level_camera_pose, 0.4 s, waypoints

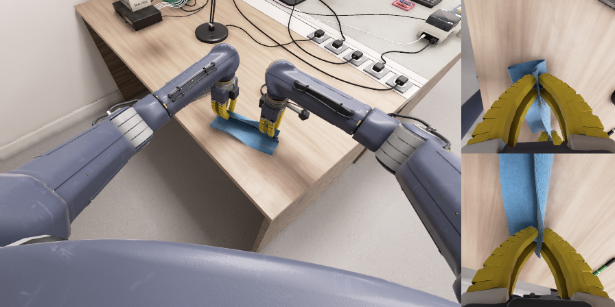R 137 680 518, 0 100 0, 53 0 85, 1. L -21 685 602, 0 100 0, 53 0 85, 2. Camera 1470, 0 85 53, 100 0 0
R534670380500600500553500585001 L495671400500600500553500585002

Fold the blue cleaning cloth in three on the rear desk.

R535675381500600500553500585001 L495672400500600500553500585004
